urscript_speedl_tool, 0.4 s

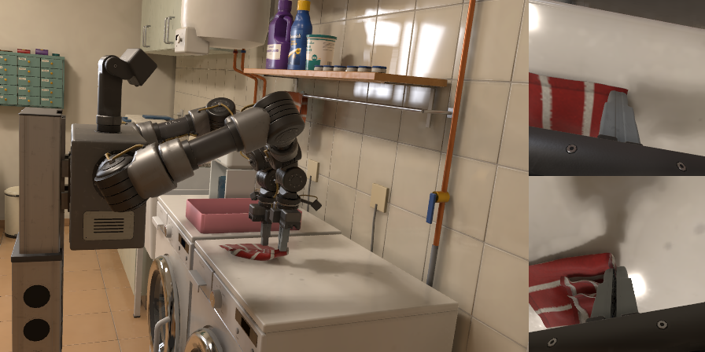R 92 466 1439, -2 100 7, 31 7 -95, 2. L 44 510 1608, 0 100 -1, 95 0 32, 0. Base. Camera 1375, 2 18 98, 100 -8 0

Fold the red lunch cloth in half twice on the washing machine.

speedl(in_tool([0.001, 0.017, 0.047, 0.00, 0.00, 0.00]), a=5) # right
rq_move(248) # right
speedl(in_tool([0.000, 0.000, 0.000, 0.00, 0.00, 0.00]), a=5) # left
rq_move(255) # left
set_base([0.000, 0.000, 0.000])
